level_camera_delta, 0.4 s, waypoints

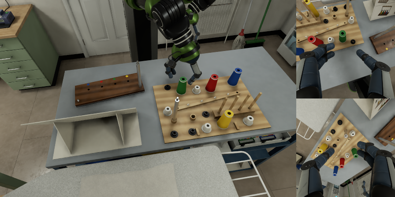R 105 473 452, 0 100 0, -82 0 58, 56, tips 0 -37 145, 12 37 147, -12 36 147. L 171 551 770, -12 82 -56, -98 0 21, 54, tips 0 36 145, 12 -35 146, -12 -35 146. Base. Camera 813, -3 80 60, 100 4 0

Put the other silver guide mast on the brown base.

R500605500500500500501t500501500i500499500m500499500 L500501500500500500499t500500500i500500500m500500500 B500500500
